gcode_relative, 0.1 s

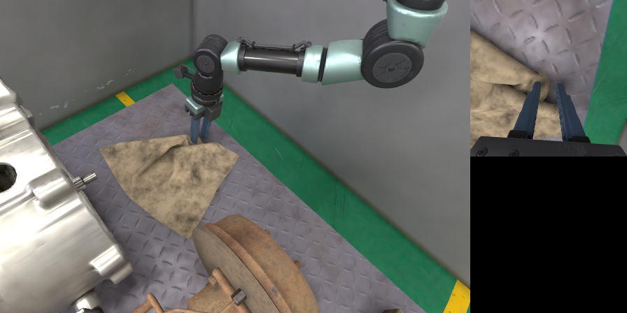R 288 -43 18, 5 5 -100, -73 -68 -7, 25. Camera 283 386 600, -13 -53 -84, -99 0 15

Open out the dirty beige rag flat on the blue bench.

G91 G1 X0.2 Y-0.3 Z-1.6
